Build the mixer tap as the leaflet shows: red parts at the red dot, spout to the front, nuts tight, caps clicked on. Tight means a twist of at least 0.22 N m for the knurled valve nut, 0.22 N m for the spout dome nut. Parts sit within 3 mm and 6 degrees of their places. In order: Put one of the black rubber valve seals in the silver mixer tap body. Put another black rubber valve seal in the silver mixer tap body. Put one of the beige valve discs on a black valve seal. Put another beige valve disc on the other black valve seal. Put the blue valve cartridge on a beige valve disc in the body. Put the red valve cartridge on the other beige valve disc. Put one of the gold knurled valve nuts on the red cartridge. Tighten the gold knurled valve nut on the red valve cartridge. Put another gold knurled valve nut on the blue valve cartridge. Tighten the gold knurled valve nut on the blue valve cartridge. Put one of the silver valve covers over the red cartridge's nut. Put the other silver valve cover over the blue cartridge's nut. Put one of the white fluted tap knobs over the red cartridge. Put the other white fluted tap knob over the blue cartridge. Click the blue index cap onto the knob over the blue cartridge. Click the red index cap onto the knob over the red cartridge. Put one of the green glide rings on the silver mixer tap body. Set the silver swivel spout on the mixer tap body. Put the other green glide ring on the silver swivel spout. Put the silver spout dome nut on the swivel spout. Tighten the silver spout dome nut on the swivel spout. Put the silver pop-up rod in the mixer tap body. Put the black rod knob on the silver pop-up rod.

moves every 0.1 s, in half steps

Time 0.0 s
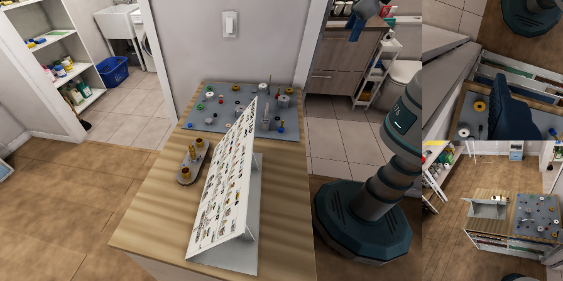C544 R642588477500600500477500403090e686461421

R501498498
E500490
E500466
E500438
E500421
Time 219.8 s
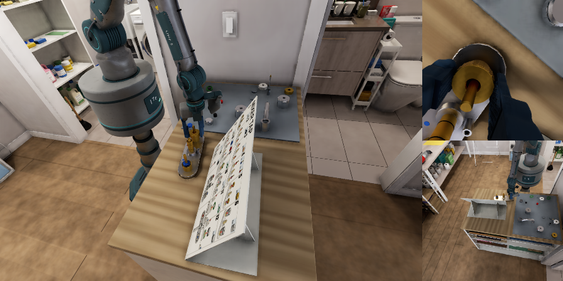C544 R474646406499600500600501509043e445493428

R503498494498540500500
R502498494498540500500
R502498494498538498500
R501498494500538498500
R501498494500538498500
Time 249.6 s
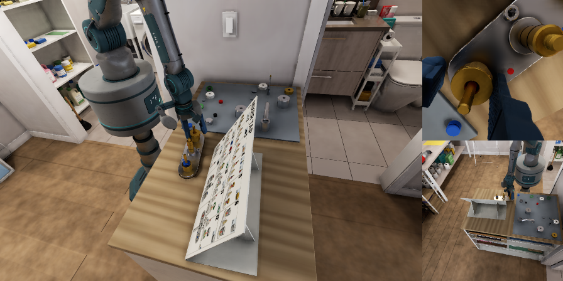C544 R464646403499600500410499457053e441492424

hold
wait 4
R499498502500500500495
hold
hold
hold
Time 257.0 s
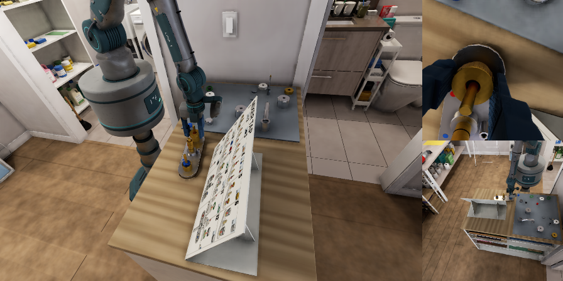C544 R474646405500600500598500482043e445494427

R502496500500512498500
R502496500500512500500
R502496500500514500500
R501496498500522500500
R501496496499532498500
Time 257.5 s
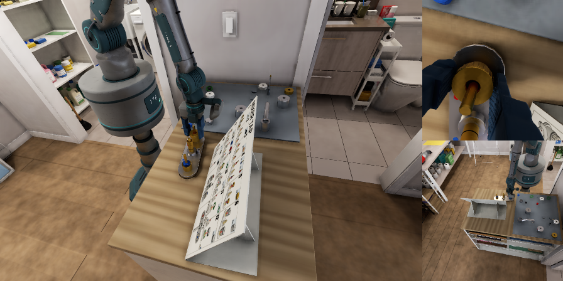C544 R474646404500600501594500466042e445494426

R500496494499536498500
R500496494499538498500
R499496494498538501500
R499496494498538501500
R498496494499538498500
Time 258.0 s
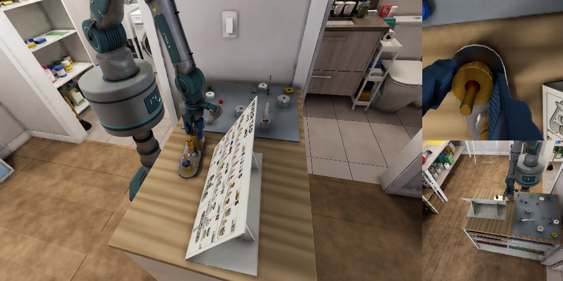C544 R473646402500600501577500437043e445494425

R498496494499538498500
R499496496499528499500
R500496497499518499500
R500498503500494500500
hold
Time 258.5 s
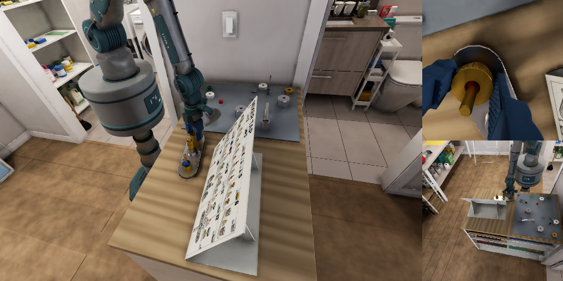C544 R473647402500600501569500427043e444494425

R499498501500494500500
hold
hold
R499498501500502500500
R497498500500506500500
R497498500500508500500
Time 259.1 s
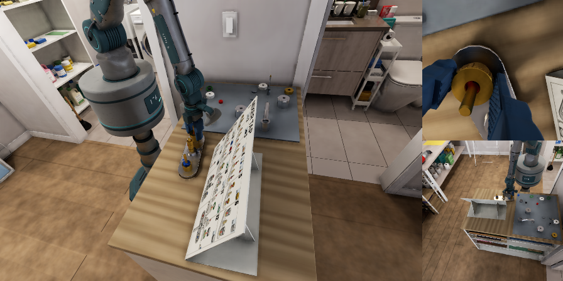C544 R473647402500600501568501427043e444494425

R497496500500508500500
hold
R499496502500504500500
R499496502500504500500
R499496502500504500500
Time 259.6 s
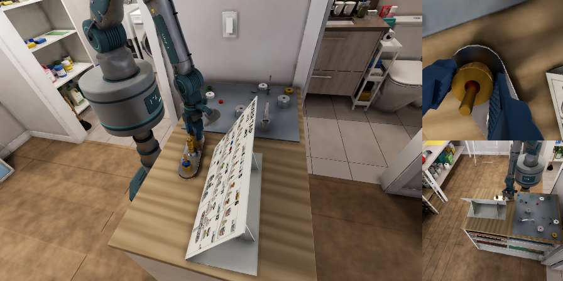C544 R473647402500600501565501424043e444494425

R499496502500504500500
R499496502500504500500
R497496500500506500500
hold
hold
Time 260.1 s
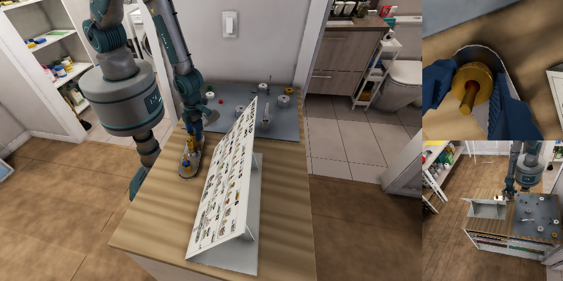C544 R473647401501600501563500422043e444494424

R499498502499502502500
R499498502500504500500
R499498502500504500500
R499498502500506500500
R497496500500508500500
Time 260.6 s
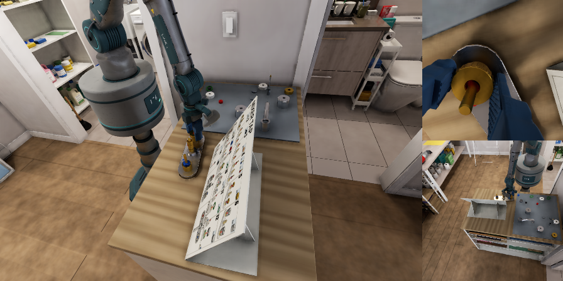C544 R473647401500600501561501421043e444494424

hold
R497496500500506500500
hold
R498498503500504500500
R498498503500504500500
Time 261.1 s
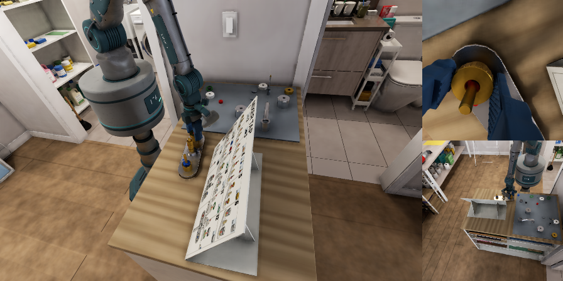C544 R473647401500600501559500419043e444494424

hold
R498498503500506500500
R496498502500508500500
R496498502500508500500
hold
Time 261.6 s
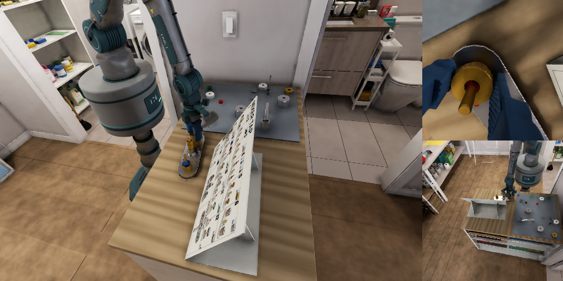C544 R472647401500600501556500417043e443494424

R496496502500504500500
hold
R496496502499504502500
R496496502499504502500
R496496502500506500500
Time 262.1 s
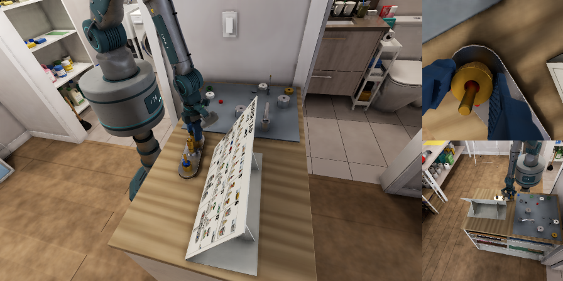C544 R472647401500600500554500416043e444494424

R496496502500508500500
R496498502500510500500
R496498502500508500500
R496498502500508500500
R495498502500508500500
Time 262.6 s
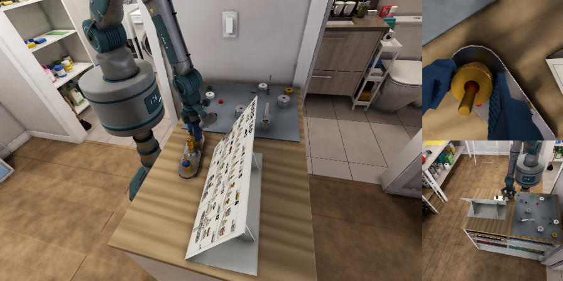C544 R472646401500600500549500413044e443494424

R495498502500510500500
R495498502500510500500
R495498502500508500500
R496498503500508500500
R496498503500508500500
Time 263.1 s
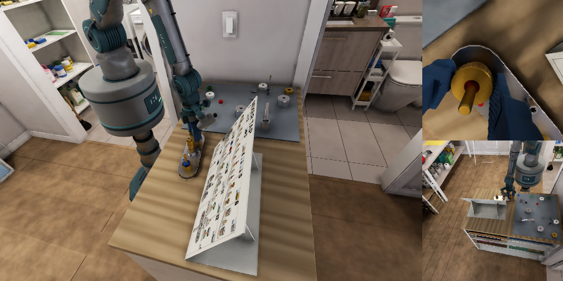C544 R472646401501600500542500409044e443494424

R495498502499508502500
R495498502499508502500
R495498502500508500500
R495498502500508500500
R495498502500508500500
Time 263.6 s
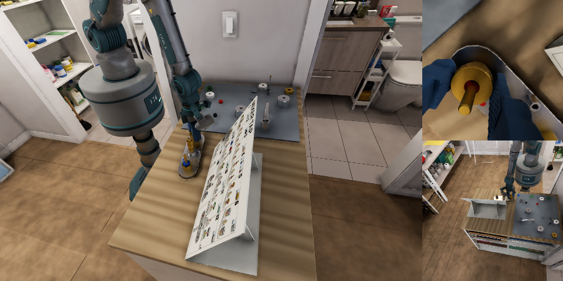C544 R471646400501600500536500407044e443494424

R497498503500508500500
R497498503500508500500
R495498502500508500500
R495498503500508500500
R495498503500508500500
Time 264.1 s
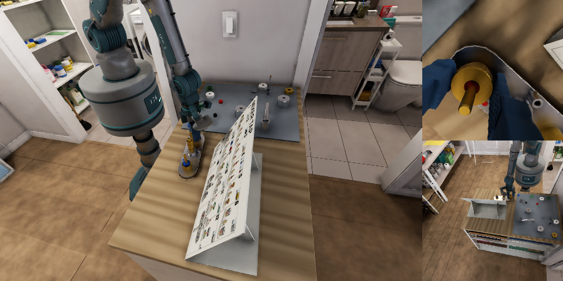C544 R471646400501600500529500404043e443494424

R495498503500508500500
R495498503500508500500
R495498503500506500500
R495498503500504500500
hold
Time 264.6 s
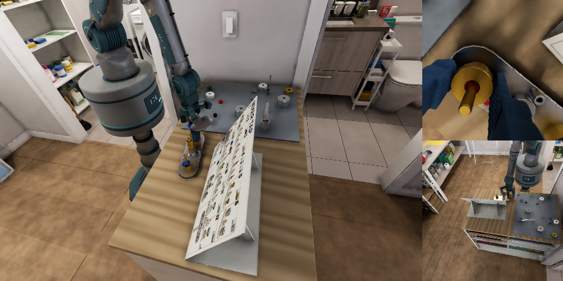C544 R471646400501600500524500403043e443494424

hold
R498498500500500502514
R499498498499498504511
R503498497500484502500
R506498500500468500500
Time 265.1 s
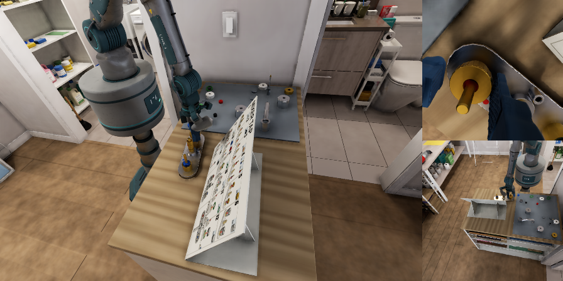C544 R471647400499600500528500404054e443494424

R508496502500460500500
R509496505500460500500
R508496506500462500500
R507498508500462500500
R505498508498460499500
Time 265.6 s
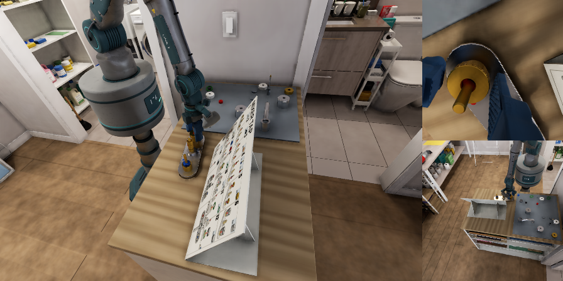C544 R473646400499600500560501420054e444495425

R504498508498460499500
R505496510500462500500
R506496509500462500500
R505498509500462500500
R503498510500460500500
